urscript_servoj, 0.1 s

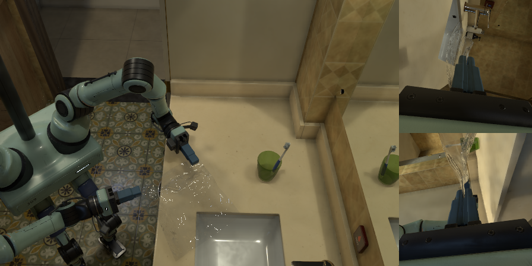R joints 29 68 49 129 127 37 43, 305 150 871, 36 93 0, 0 0 -100, 2. L joints 7 34 -51 133 124 97 102, 343 370 879, 97 -18 -14, 13 -2 99, 2. Torso joints 280. Camera 918 -159 1961, -46 45 -77, 69 73 1
servoj([0.5147, 1.1935, 0.8493, 2.2529, 2.2252, 0.6436, 0.7527]) # right
rq_move(250) # right
servoj([0.1237, 0.5916, -0.8961, 2.3202, 2.1642, 1.6936, 1.7849]) # left
rq_move(250) # left
set_torso([0.280])

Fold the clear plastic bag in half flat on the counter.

servoj([0.5292, 1.1434, 0.8824, 2.2807, 2.2454, 0.6283, 0.7745]) # right
rq_move(255) # right
servoj([0.2030, 0.6144, -0.8194, 2.3038, 2.1877, 1.8090, 1.7523]) # left
rq_move(255) # left
